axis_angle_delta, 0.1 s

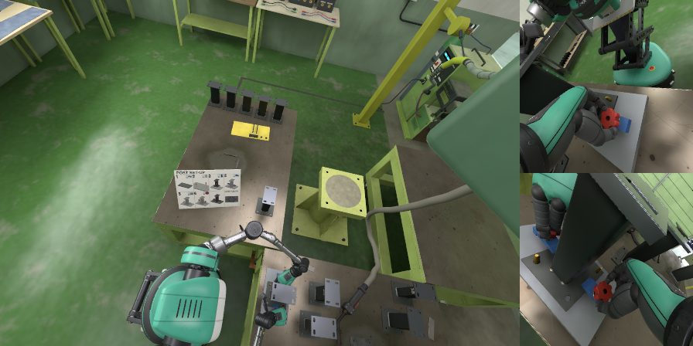R 568 39 65, 0 0 -100, 96 29 0, 21, tips 14 21 124, 15 70 125, 6 45 63, -10 42 56, -22 42 51. L 570 213 66, 0 0 -100, 72 70 0, 21, tips 15 -21 124, 15 -70 125, 6 -45 63, -10 -42 56, -22 -42 51. Base. Camera 278 17 1475, 3 54 -84, 98 16 14

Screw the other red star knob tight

right position: 0.0 0.0 0.0; rotation: 0.00 0.00 1.00 11.6; gripper: 2.4; thumb: 0.0 -0.3 0.0; index: 0.0 0.4 0.0; middle: 0.0 0.0 0.1; ring: 0.0 0.1 0.0; little: 0.0 0.0 0.0
left position: 0.0 0.0 0.0; rotation: 0.00 0.00 1.00 11.6; gripper: 2.4; thumb: 0.0 0.3 0.0; index: -0.1 -0.4 0.0; middle: 0.0 0.0 0.0; ring: 0.0 -0.1 0.0; little: 0.0 0.0 0.0
base: 0.0 0.0 0.0
